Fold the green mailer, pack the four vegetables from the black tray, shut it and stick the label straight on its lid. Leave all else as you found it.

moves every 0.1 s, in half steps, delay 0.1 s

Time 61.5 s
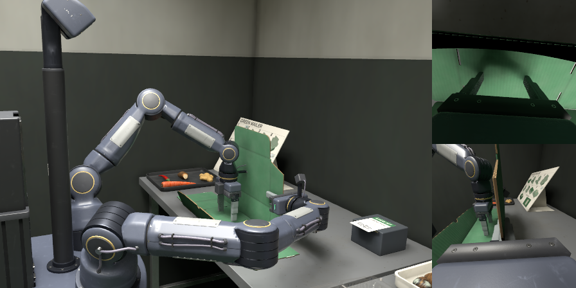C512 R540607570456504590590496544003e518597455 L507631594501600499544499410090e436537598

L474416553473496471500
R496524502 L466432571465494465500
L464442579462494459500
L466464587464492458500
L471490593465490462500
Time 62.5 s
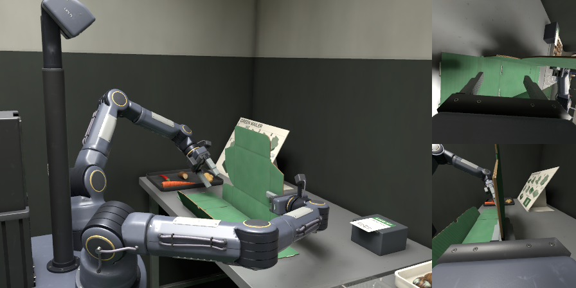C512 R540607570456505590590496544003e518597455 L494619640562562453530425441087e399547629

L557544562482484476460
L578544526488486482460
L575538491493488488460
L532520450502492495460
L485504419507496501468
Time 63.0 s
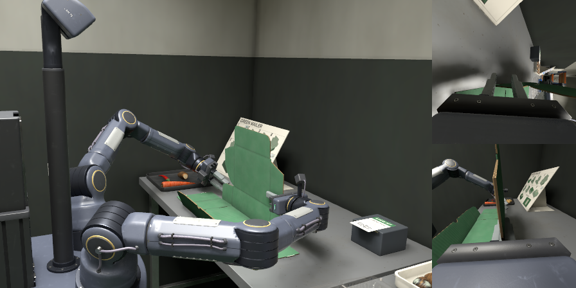C512 R540607570456505590590496544003e518597455 L509629646576547454524415452025e405563638

L456494403515498506500
L453498398519502510500
L481502390524502514500
L508502390527502515500
L544500414523502513500
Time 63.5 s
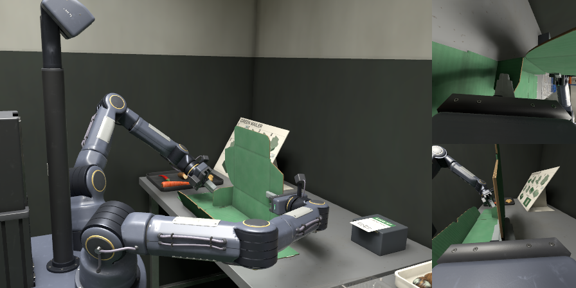C512 R540607570456504590590496544003e518597455 L502628618571561466531429437000e400544626

L570500441518500508500
L570500470509500504500
L555498493
L529500502
L507496501
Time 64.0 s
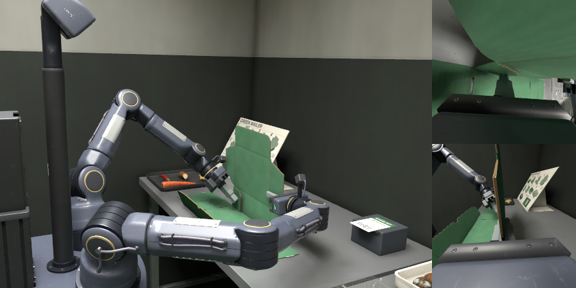C512 R540607570457505590590496543003e518597455 L517629610568567471534435432000e413543621

L489480497
L480458493
L480436493
L477428499500502500500
L444452501494508506500
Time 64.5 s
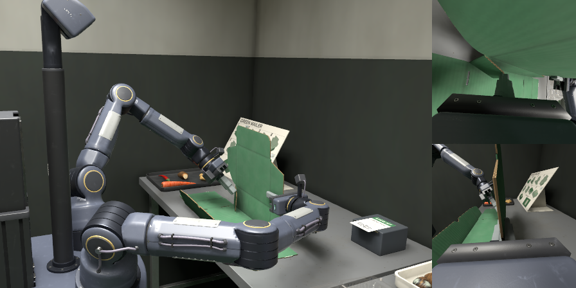C512 R540607570457504590590496543003e518597455 L513616610569567471534435432000e407535615

L408488503485516510500
L391506505481520511500
L386506503481520511500
L385508502482520512500
L387508505482520512500
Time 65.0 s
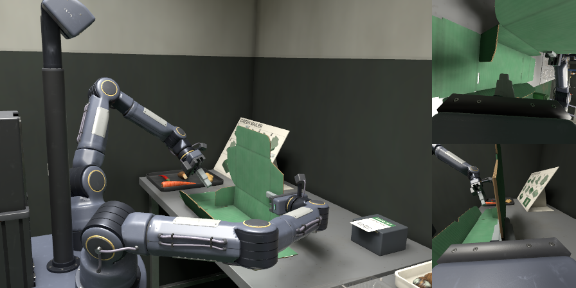C512 R540607570457505590590496543003e518597455 L488615610557567453530429436000e395532614

L385510506482520512500
L387510505482522512500
L390512508480522513500
L400522509479520512500
L454552512480512504500
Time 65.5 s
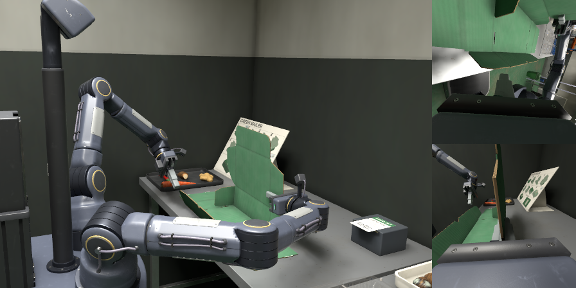C512 R540607570457505590590496544003e518597455 L456619613538562431527421445000e388533614

L516572516482506496500
L560550522
L580512522503500501500
L589484504513500507500
L590476481519500510500
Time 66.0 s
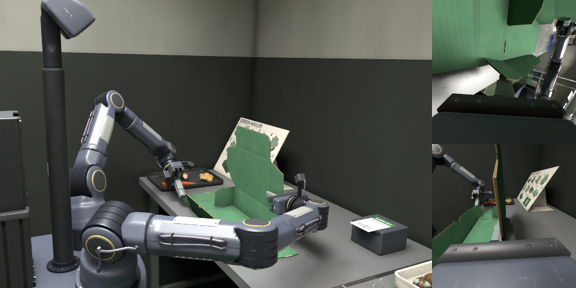C512 R540607570457505590590496544003e518597455 L470627617536559427526419447000e399544626

L582478450525500512500
L569484430527498512500
L535498419524498510500
L502512417515500507500
L485518431508500502500
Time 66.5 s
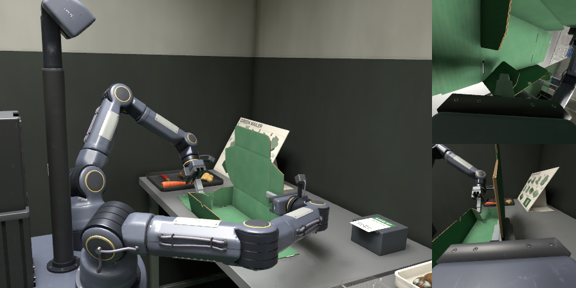C512 R540607570456504590590496544003e518597455 L484625602529575441533434433000e406537618

L479516457
L484510479500500500500
L494500494
L500478500
L501454502
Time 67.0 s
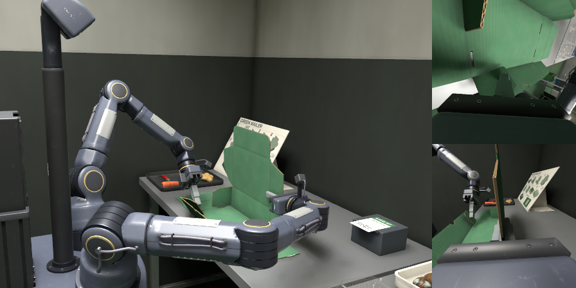C512 R540607570456504590590496544003e518597455 L481626594529576442534435431000e404533614

L495434498
L488424500504500500500
L499448519523494496500
L515480540544490492540
L523496551554488491540
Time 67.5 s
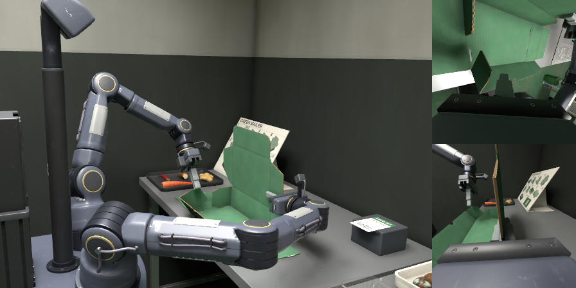C512 R540607570456504590590496544003e518597455 L482612598533584458535447423000e396526604

L524498553559488491540
L524500553559488491540
L524502553556488490540
L522506549552488490540
L518506541544490492500
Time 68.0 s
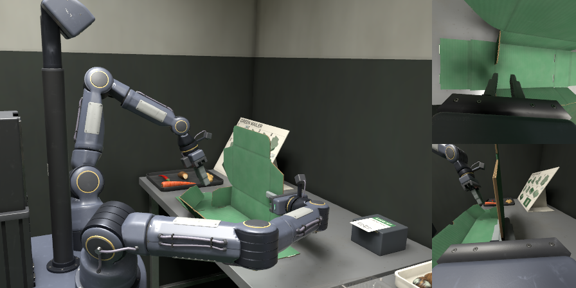C512 R540607570456504590590496544003e518597455 L488613611542591504541485410034e395523598

L511504524528494494500
L503502510514498497500
hold
L498500501
hold
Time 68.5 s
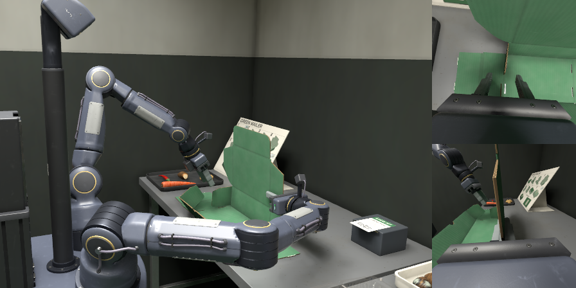C512 R540607570456504590590496544003e518597455 L490614615545587522544500410052e397522596

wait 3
L498500501
hold
L498500501
hold
hold
R501524502495498503500 L480518488502498499500
R502524504496496505500 L465540478502496499500
R501524502496498505500 L475556484
R498524501 L492564493
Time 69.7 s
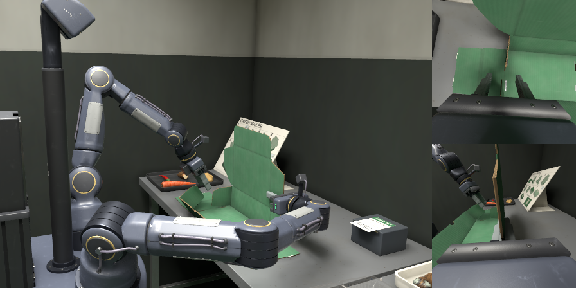C512 R540607570455504589589497545003e518597457 L486619613545586523546500411052e399522595

L499558498
L497544499
L497534499e528508505
L500524500
L510514506
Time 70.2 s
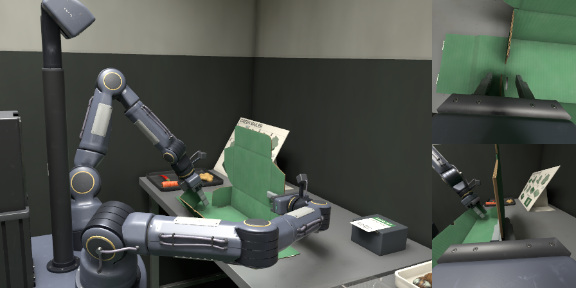C512 R541607570455504589589498545003e518597457 L485632612545586523546500411052e407523596

L521506509
L528508514
L529508516502498499490
L530510513
L530512513501500497472
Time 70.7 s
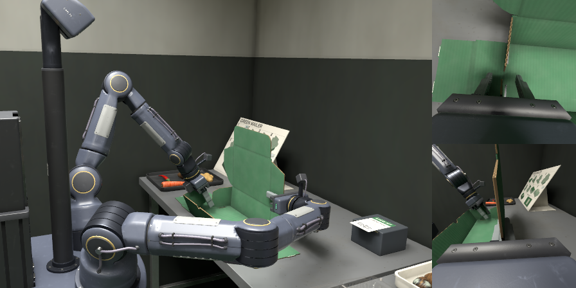C512 R540607570455505589589498545003e518597457 L492634615544587523546500411052e413526598

L528514514
L525514512501498497460
L515510507501498497460
hold
hold
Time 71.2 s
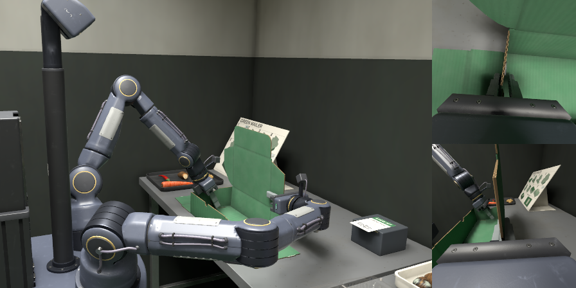C512 R540607570455505589589498545003e518597457 L498636617544587522546499411005e418529600

hold
hold
R499512498
R499502498496500502524
R499500498
R497500499498500501500
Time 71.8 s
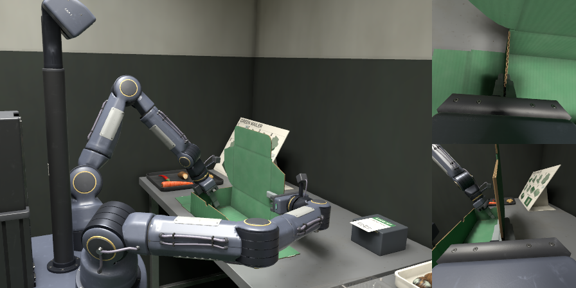C512 R540607570455505589589499545003e518597457 L498636617544587522546500411002e418529600

hold
hold
R500500500
R503500494
R521498459
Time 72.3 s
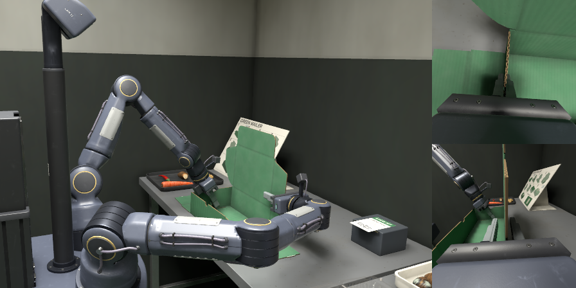C512 R541607569455505589589499545027e518597457 L498636617544587522546500411002e418528600

R541494421
R550494400499502503500
R546498409497504506500
R539512438487516526500
R526524472477530545500
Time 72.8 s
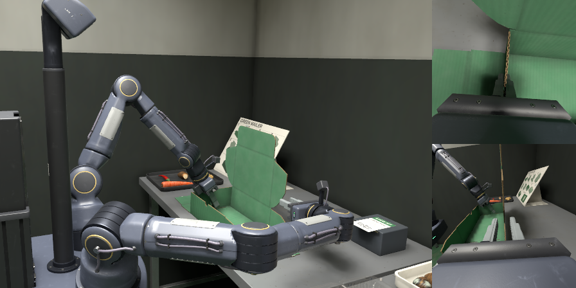C512 R553608548460506591591509539027e515595446 L498636617544587523546500411002e418528600

R517530493473536551500
R515532499472538554500
R514534501472538554500
R513536499472538554474
R512536500472538554500
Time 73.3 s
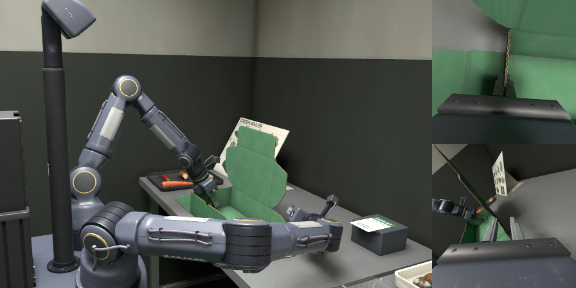C512 R557617547488517598580560499027e511586437 L498636617544587523546500411002e418528600

R511538499471538555500
R511536499472536552500
R507536501472536552500
R494532519475532546500
R476526536479528537500
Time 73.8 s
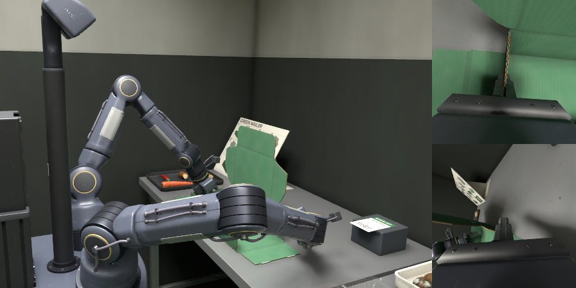C512 R560627549507541591536584459000e508569443 L498636617544587523546500411002e418528600

R445514533486516519500
R415502519489506504500
R398496513485500493500
R393494522480498488500
R404496546475498488500
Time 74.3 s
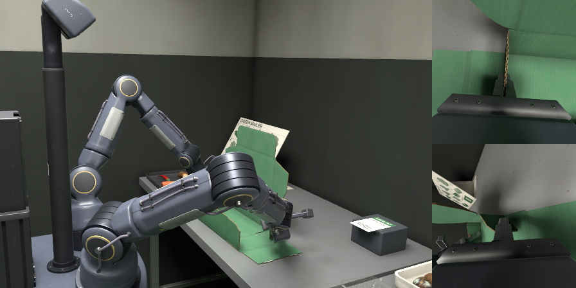C512 R538629555512555583529578444000e502554447 L498636617544587523547500412002e418528600

R424496565474498487500
R458496582477498487500
R492498589484500491500 L500502500502500499500
R516498575490500494500
R525498550
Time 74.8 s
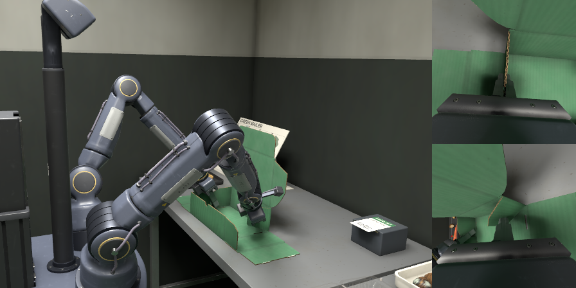C512 R530628573517567572535565432000e496541471 L498636617544587523546500411002e418528600

R521500525
R507496508
R491480496
R482460492 L499502498
R483438489
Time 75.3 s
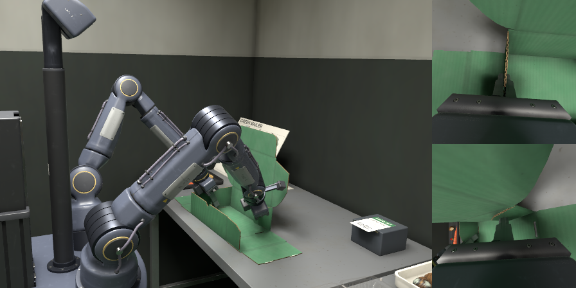C512 R531624577517567572535564432000e493538479 L498636617544587523546500411003e418528599

R486424487501498502500
R472446456501492511500
R453480419502484520500
R444498398502478524500
R442500397500476525500
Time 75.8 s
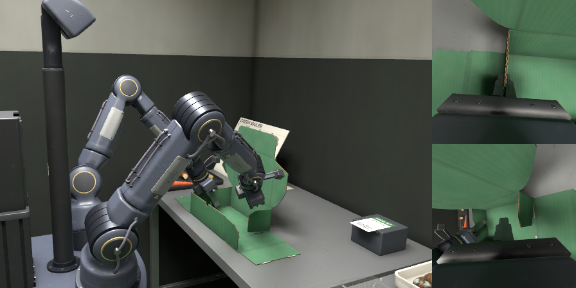C512 R522614562502568574534569436000e484531464 L498636617544587523546500411002e418528599

R439498397500476525500
R438498395503476526500
R438498395503476526500
R440502398501476527500
R460534431505482522500
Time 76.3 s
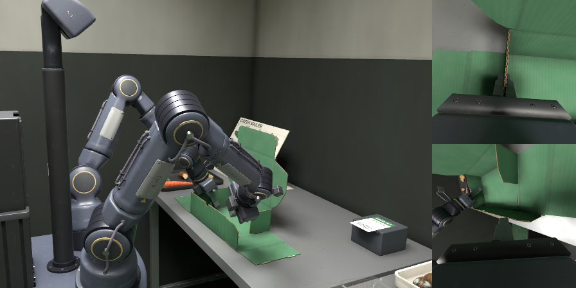C512 R506613534471564571530577444000e476529450 L498636617544587523546500411002e418528599

R485572465512488518500
R521576505511494512500
R549554535
R555528563491500496500
R551506584481500490500
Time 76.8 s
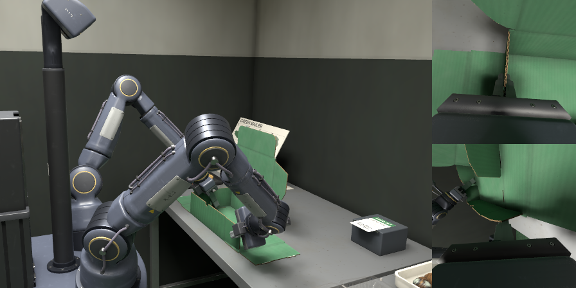C512 R513629537462558572526582448000e494542453 L498636617544587523546500411002e418528599

R524494598476500486500
R494496601473502485500
R457496588476502486500
R427498563483500489500
R426500527
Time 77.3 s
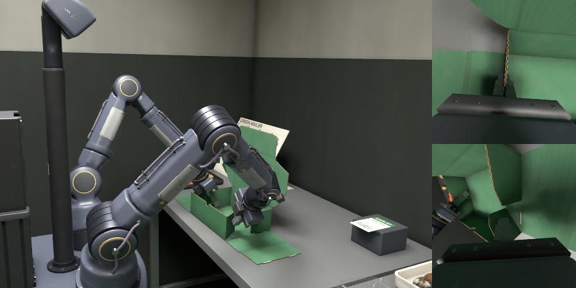C512 R510628559469575559535566434000e494539471 L498636617544587523546500411002e418528599

R440502503497500499500
R465502494
R486498499500500500500
R502482504
R510460506
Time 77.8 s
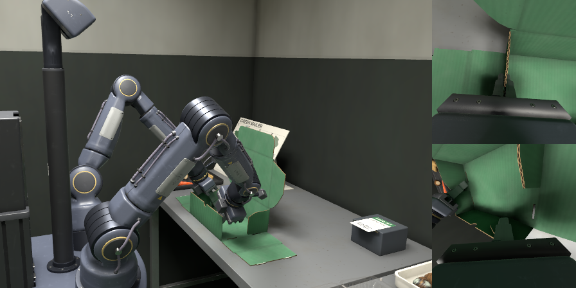C512 R501627561470577557535564432000e489534473 L498636617545587522545500411002e417528600

R515438506
R511430503
R504448500
R502476499
R500492500
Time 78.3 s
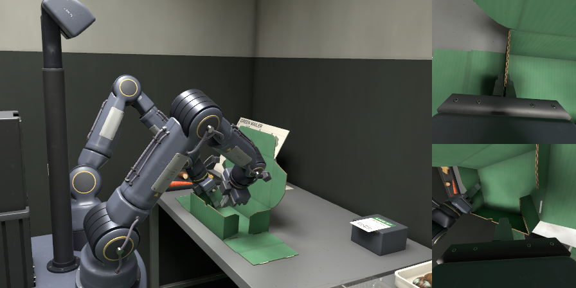C512 R503614562470577557535564432000e484530471 L498636617545587523546500411002e418528599

hold
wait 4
R499498498
hold
hold
R497498499
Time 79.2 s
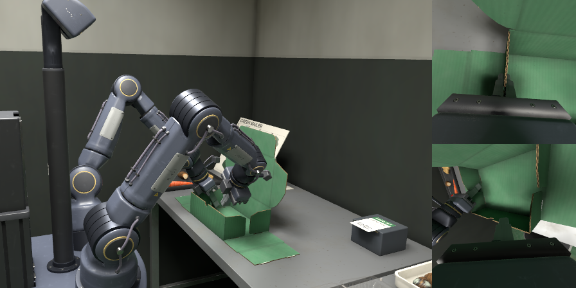C512 R503614562470577557535564432000e484530471 L498636617545587523546500411002e418528599

hold
R501500497
R518498483494500497500
R542498464486500492500
R564496442480500488500
R580498429474500487500
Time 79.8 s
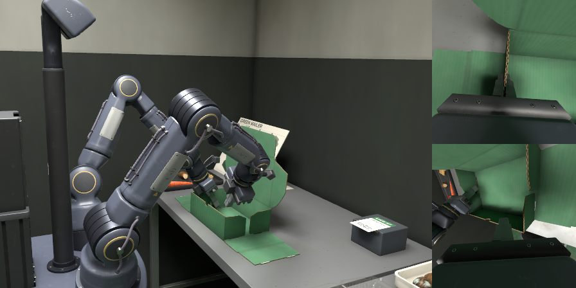C512 R508613558472580553537560429000e483530471 L498636617545587523546500411002e418528599

R587500421477500487500
R588502415480500488500
R583508411484500491500
R577516408488500495500
R571522409491500496500
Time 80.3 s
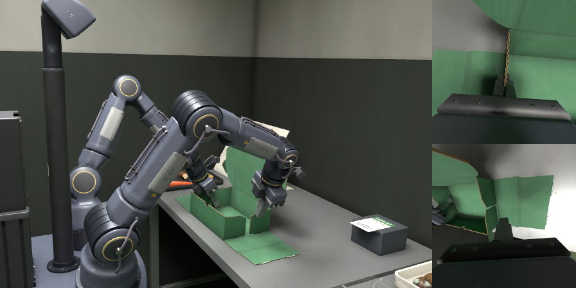C512 R531614536482591536542540419000e485531470 L498636617545587523546500411002e418528599

R568526412494500497500
R553542434 L498500501496500497500
R534558458503500501500 L498496501491500496500
R514558483505500502500 L499494503490500494500
R503550496505500502500 L499494503489500492500
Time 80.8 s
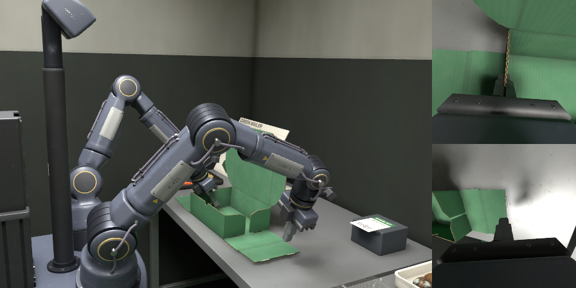C512 R547625517483593533543537418000e493538466 L498636617546587520546497411002e416529601

R498548501505500502500
R496548502505500502500 L499496498496500497500
R492532511505500502500
R487510526505500502500
R482500530506500503500 L498498501
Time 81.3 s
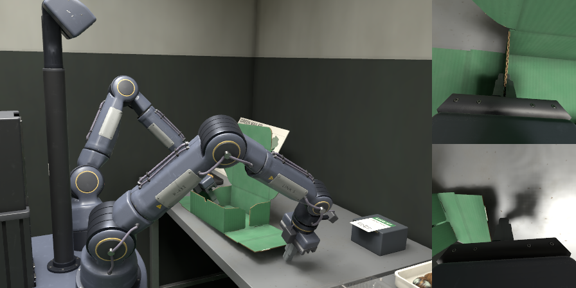C512 R547637518480590538542543420000e498543466 L498635617548586516546491411002e414529604

R482496530509502504500
R483480527524506503500 L499500498503500501500
R485460522542512502514 L500500496506500503500
R483448523554516502512 L501500490506500503500
R483446527556518506534 L501500493506500503500
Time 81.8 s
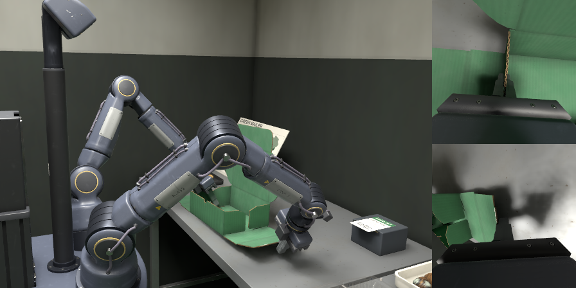C512 R543632525481578560536562430000e496543456 L498636618546587519545496411002e416529601

R482450530550520504500 L501500497505498502500
R484456529543522504540 L502498499504498500500
R482460533530516502540 L499498498503498501500
R479466537518510499540
R480474538509506500540
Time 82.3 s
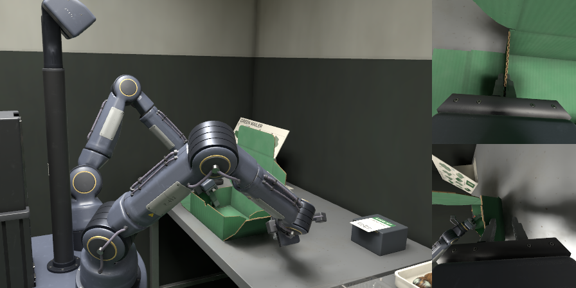C512 R539620533492549587524585454050e492543446 L498636617545586523545500411002e418528599

R476478540
R475486541
R475494541
R473496547
R473494551
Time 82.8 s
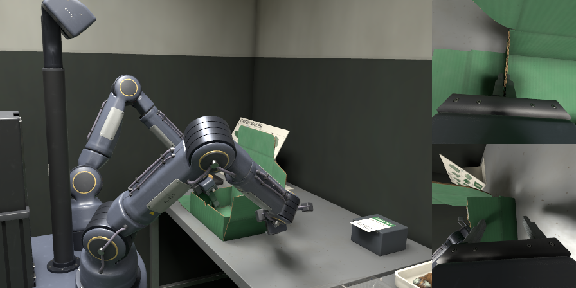C512 R533616543493547588523587456083e492541448 L498636617545586523545500411002e418528599

R470496553
R470500553
R472508552499500498500
R472514549494498497490
R475514539474498487500
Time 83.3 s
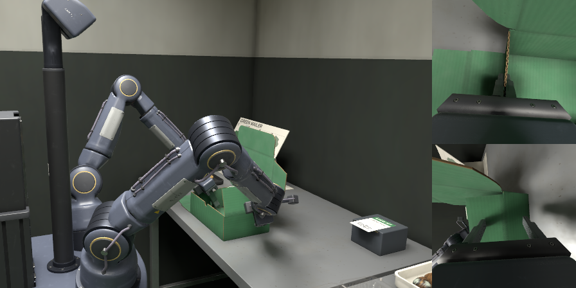C512 R526617557494547588523586455082e494542454 L498636618545586523545500411002e418528599

R483514523453498476500e456444574
R489512513442500468482e441438587
R495516507439500467500e437446598
R497516506440500469489e439460604
R498524501439500467500e437474614
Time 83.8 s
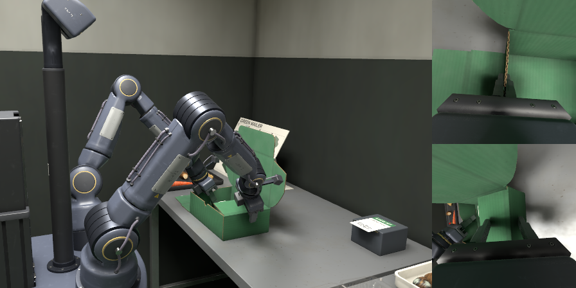C512 R523621564506578562539555426062e484530473 L497636618545587523546500411002e418528599

R499530498438500466490e435486622 L502498495
R502534495448500472490
R502536492464502481500
R504538491481502490500
R504536491
